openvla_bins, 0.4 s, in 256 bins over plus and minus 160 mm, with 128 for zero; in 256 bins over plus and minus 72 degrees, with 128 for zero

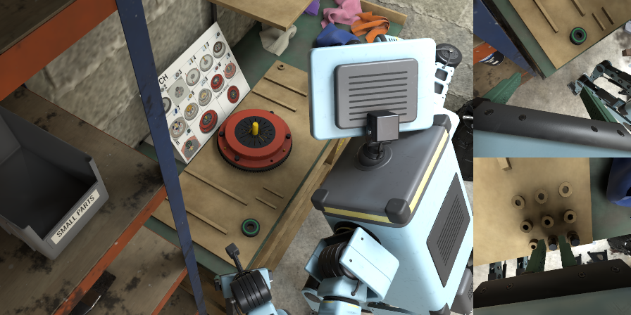R 395 -228 1606, 0 57 82, 54 -69 48, 24. L 11 305 1107, -9 12 99, 98 -16 11, 110. Base. Camera 1237, 0 -57 -82

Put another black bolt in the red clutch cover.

128 129 128 128 128 127 1 128 128 128 128 128 128 255 128 128 128
